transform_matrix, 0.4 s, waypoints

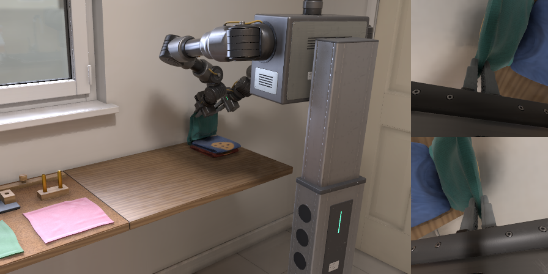R 669 -27 175, 69 33 -65, 65 12 75, 8. L 649 84 173, 76 -2 -65, -64 -13 -75, 8. Base. Camera -1065 1073 697, 81 -49 -31, -51 -86 3
right matrix: -0.329 0.646 0.689 0.669 0.936 0.124 0.330 -0.027 0.128 0.753 -0.645 0.175; gripper: 0.008
left matrix: 0.070 -0.645 0.761 0.649 -0.992 -0.127 -0.016 0.084 0.107 -0.754 -0.648 0.173; gripper: 0.008
base: 0.000 0.000 0.000

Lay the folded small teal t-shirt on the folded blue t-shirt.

right matrix: -0.329 0.644 0.690 0.658 0.936 0.124 0.330 -0.031 0.127 0.754 -0.644 0.168; gripper: 0.007
left matrix: 0.070 -0.644 0.762 0.635 -0.992 -0.126 -0.016 0.081 0.106 -0.754 -0.648 0.166
